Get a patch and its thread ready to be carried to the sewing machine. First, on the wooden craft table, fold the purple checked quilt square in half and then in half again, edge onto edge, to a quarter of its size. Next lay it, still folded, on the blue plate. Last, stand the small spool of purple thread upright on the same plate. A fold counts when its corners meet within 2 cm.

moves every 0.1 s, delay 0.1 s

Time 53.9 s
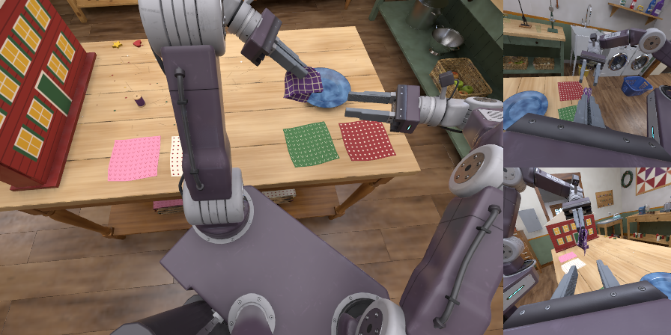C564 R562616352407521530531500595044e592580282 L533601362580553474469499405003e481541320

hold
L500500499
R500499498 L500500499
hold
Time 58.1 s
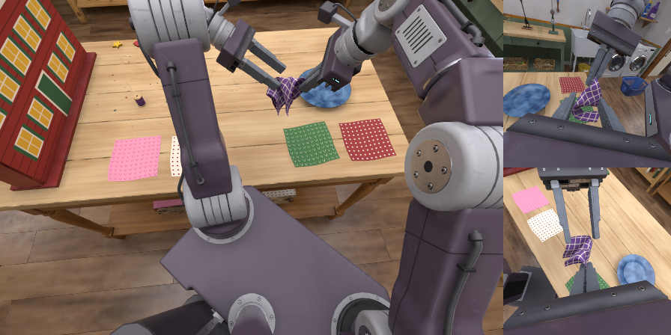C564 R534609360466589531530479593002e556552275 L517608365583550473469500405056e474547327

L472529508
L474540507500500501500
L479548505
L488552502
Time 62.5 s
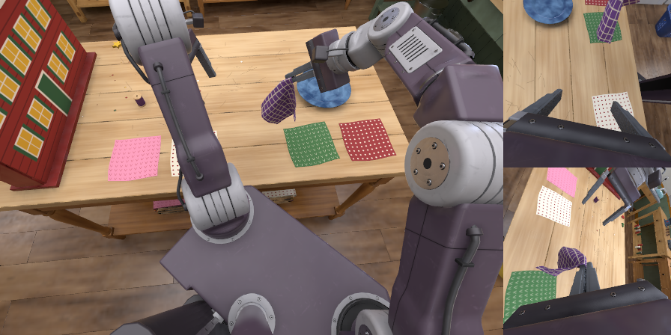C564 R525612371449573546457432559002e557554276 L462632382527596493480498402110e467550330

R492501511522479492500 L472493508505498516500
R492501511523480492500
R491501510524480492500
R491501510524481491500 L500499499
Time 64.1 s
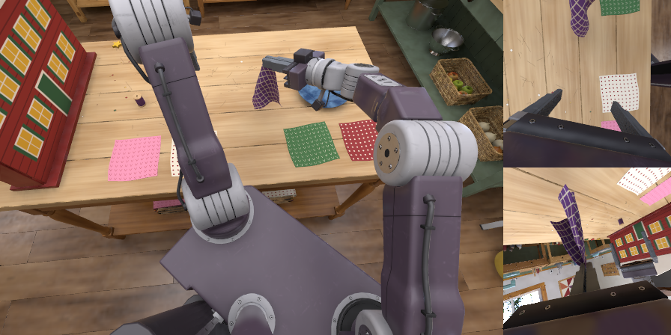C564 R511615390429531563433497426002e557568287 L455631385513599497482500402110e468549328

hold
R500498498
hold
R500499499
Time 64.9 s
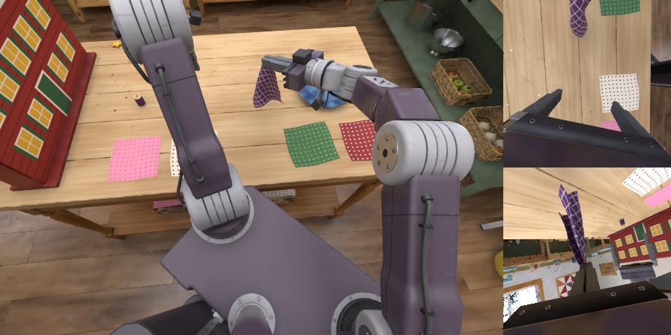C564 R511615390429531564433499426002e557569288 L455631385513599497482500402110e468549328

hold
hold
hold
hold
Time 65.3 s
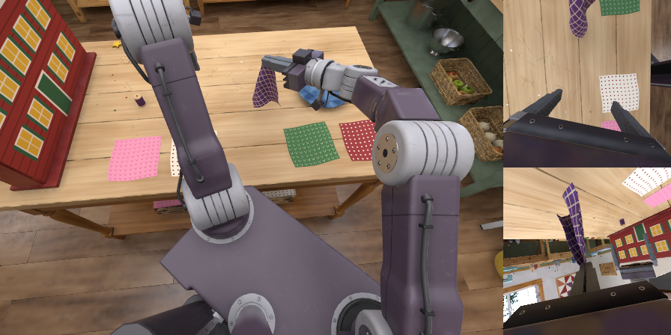C564 R511615390429531564433499426002e557569288 L455631385513599497482500402110e468549328

hold
hold
hold
hold
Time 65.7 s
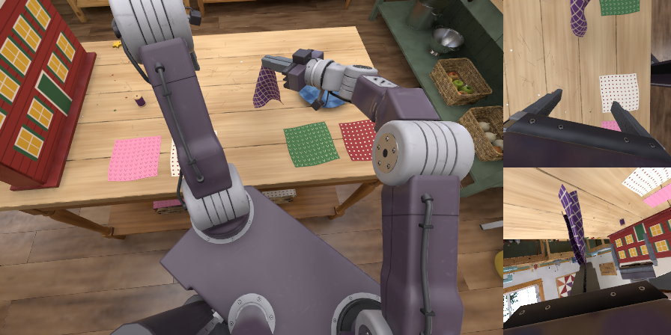C564 R511615390429531564433499426002e557569288 L455631385513599497482500402110e468549328

hold
hold
hold
hold
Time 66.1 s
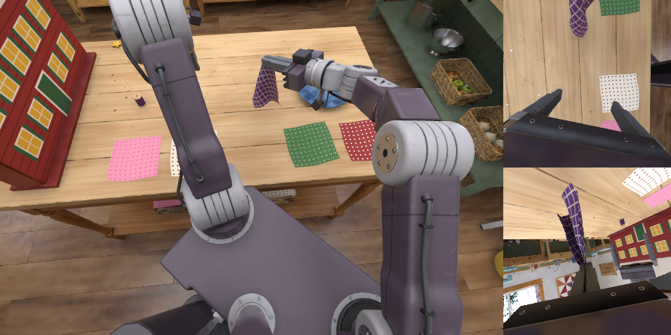C564 R511615390429531564433499426002e557569288 L455631385513599497482500402110e468549328

hold
hold
hold
hold
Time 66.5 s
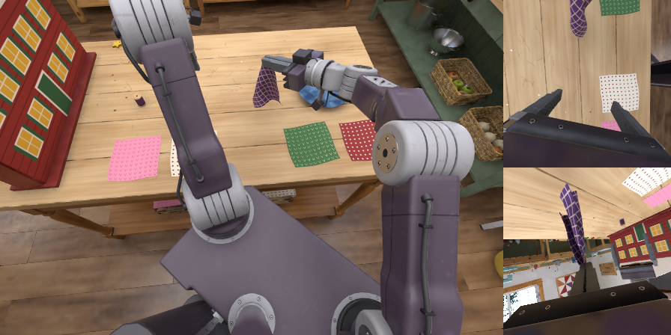C564 R511615390429531564433499426002e557569288 L455631385513599497482500402110e468549328

hold
hold
hold
hold
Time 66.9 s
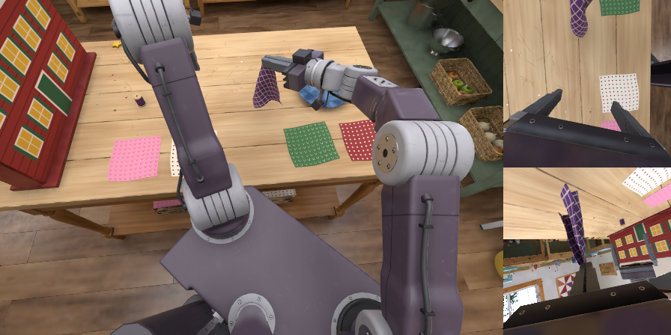C564 R511615390429531564433499426002e557569288 L455631385513599497482500402110e468549328

hold
hold
hold
hold
hold
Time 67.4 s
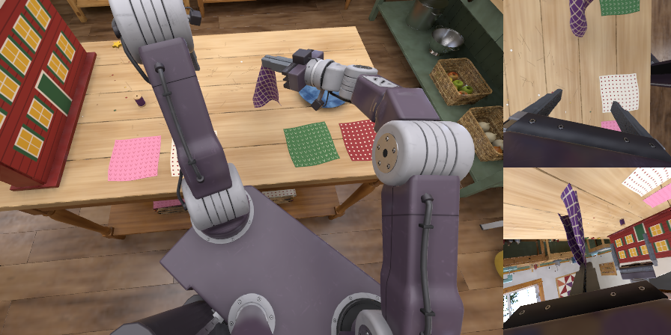C564 R511615390429531564433499426002e557569288 L455631385513599497482500402110e468549328

hold
hold
hold
hold
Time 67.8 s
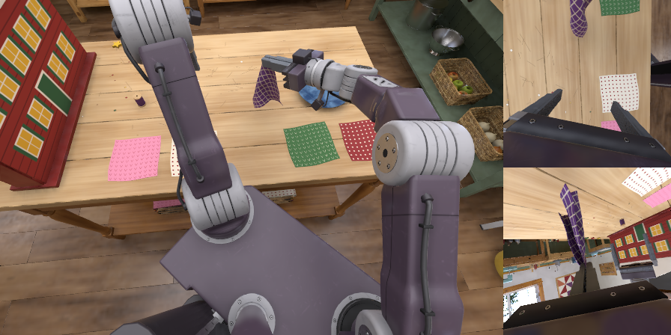C564 R511615390429531564433499426002e557569288 L455631385513599497482500402110e468549328

hold
hold
R506499484500501499500
R512499469500502499500
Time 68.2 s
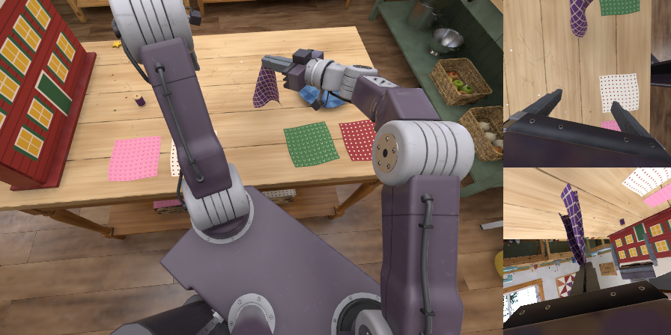C564 R511615390429531564433500426002e557569288 L455631385513599497482500402110e468549328

R515498462500502499500
R515499462499502499500
R515500463499502499500
R514500463499502499500
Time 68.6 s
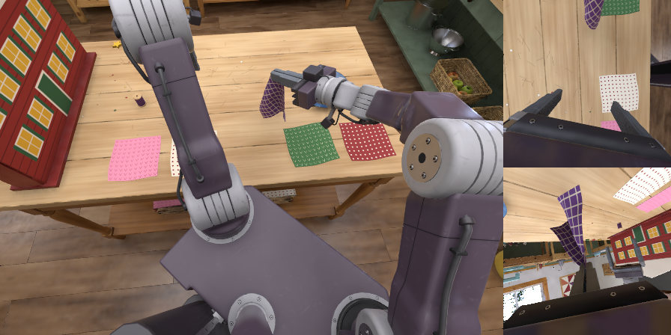C564 R517615375433532567429500429002e559557279 L455630385513599497482500402110e468549328

R514500463499502499500
R514500463499502499500
R514499463499502499500
R514501465499502499500
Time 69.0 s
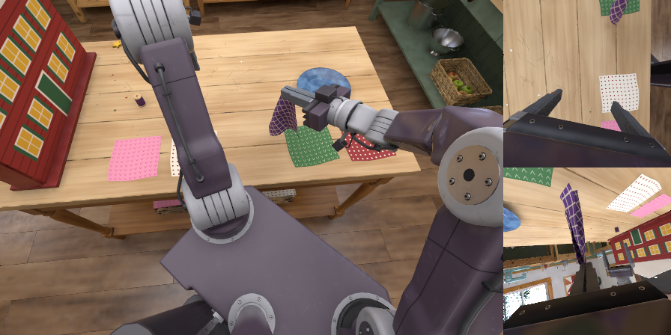C564 R524615358437534570426500433002e561546266 L455631385513599497482500402110e468549328

R512505474
R510511485
R505516494
R499519501
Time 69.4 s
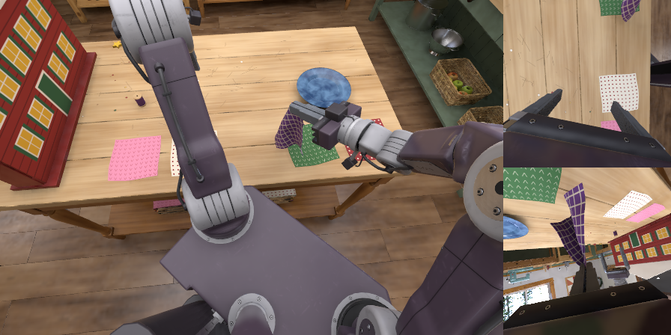C564 R528619350437534570426500433002e563545265 L455631385513599497482500402110e468549328

R493518507
R488517513499501499500
R484519518498502498500
R481521521498502498500
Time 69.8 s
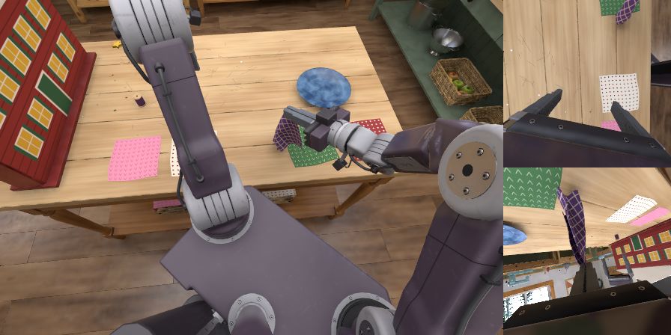C564 R523627356438536570425500433002e561551273 L455631385513599497482500402110e468549328

R479523524498503497500
R478524525497503497500
R478525525497503497500
R478526525497503497500
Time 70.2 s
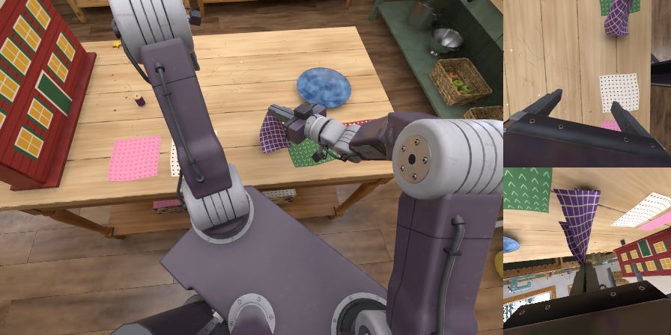C564 R515637366441541570424500435002e556557279 L455631385513599497482500402110e468549328

R478527525496503497500
R478527525496503496500
R479527525497504496500
R479526524497504497500
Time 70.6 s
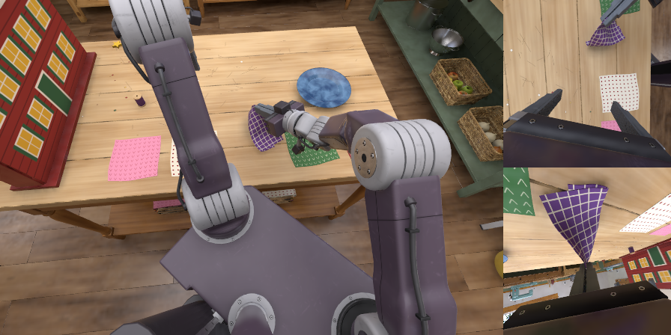C564 R504651378446548569421500438002e547571288 L455631385513599497482500402110e468549328

R480524523497503497500
R481523522497503497500
R483520520496503497500
R485516517497503497500
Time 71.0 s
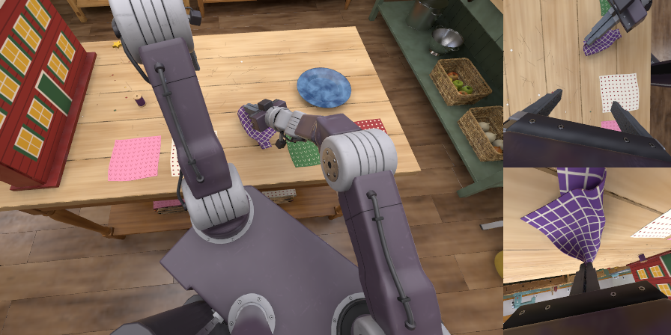C564 R496661388450554568419500441002e541584293 L455631385513599497482500402110e468549328

R489510513498503498500
R492506510498503499500
R496502506499502499500
hold
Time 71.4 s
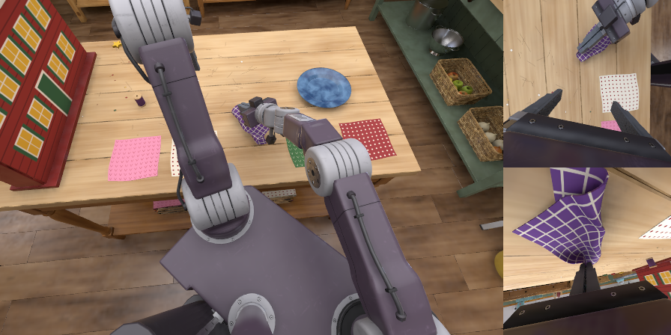C564 R492665392453557567418500443002e538591294 L455631385513599497482500402110e468549328

R501498499
hold
hold
hold
R493499501502499502500
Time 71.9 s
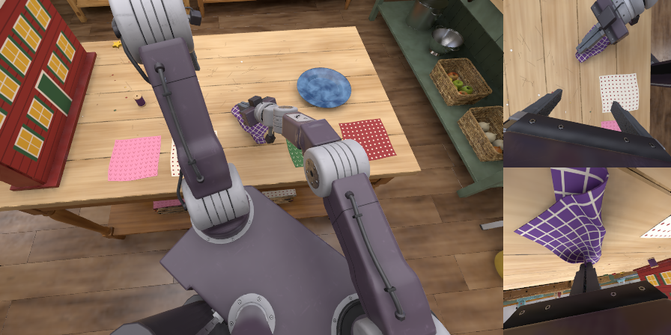C564 R492665393454557568417500444002e538592294 L455631385513599497482500402110e468549328

R485498504505498503500
R481498506506498504500
R480498506506499504500
R481498506506500504500
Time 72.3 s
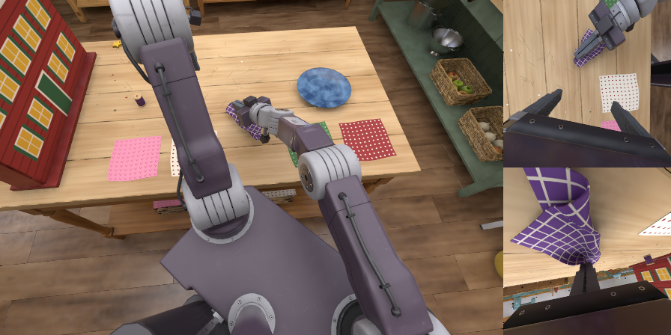C564 R486665395450552570419500442002e536597294 L455631385513599497482500402110e468549328

R485498505505500504518
R491497502
R497495500501500501527
R500491499501500500500
